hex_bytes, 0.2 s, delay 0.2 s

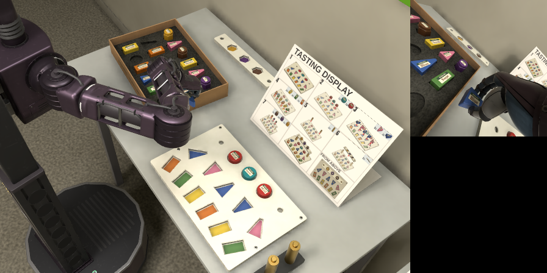R -51 1015 973, 0 100 0, 85 0 53, 22, tips 13 22 104, 21 58 105, 6 55 104, -8 36 47, -18 35 43. Base. Camera 1119, 0 78 62, 100 0 0

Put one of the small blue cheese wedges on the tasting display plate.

61B8198037F77FC9B9E9280F804807800800800800800800800800800800800800800800800
